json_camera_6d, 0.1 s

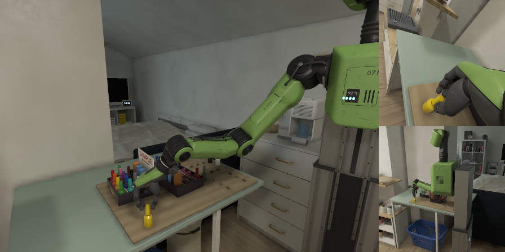R -137 260 669, 0 97 22, -99 -2 10, 19, tips 15 30 125, 24 64 126, 7 64 126, -10 40 66. Base. Camera 1310, 0 -98 -22
{"arm": {"position": [-0.137, 0.260, 0.669], "rotation": [-0.106, 0.221, -0.970, -0.994, -0.024, 0.103], "gripper": 0.019, "thumb": [0.015, 0.030, 0.125], "index": [0.024, 0.064, 0.126], "middle": [0.007, 0.064, 0.126], "ring": [-0.010, 0.040, 0.066]}, "base": [0.000, 0.000, 0.000]}

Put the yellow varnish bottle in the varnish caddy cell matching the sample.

{"arm": {"position": [-0.136, 0.262, 0.670], "rotation": [-0.106, 0.223, -0.969, -0.994, -0.024, 0.103], "gripper": 0.015, "thumb": [0.015, 0.033, 0.125], "index": [0.024, 0.060, 0.126], "middle": [0.007, 0.062, 0.126], "ring": [-0.010, 0.040, 0.065]}, "base": [0.000, 0.000, 0.000]}
